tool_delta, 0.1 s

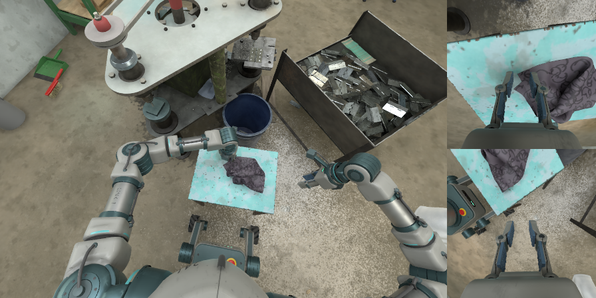R 304 689 135, -29 96 3, 65 18 74, 29. L 22 838 277, 3 100 -1, 94 -4 -33, 32. Base. Head 10 69. Camera 1350, 0 93 36, 100 0 0

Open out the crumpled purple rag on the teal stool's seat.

R500500500 L500499502 B500500500
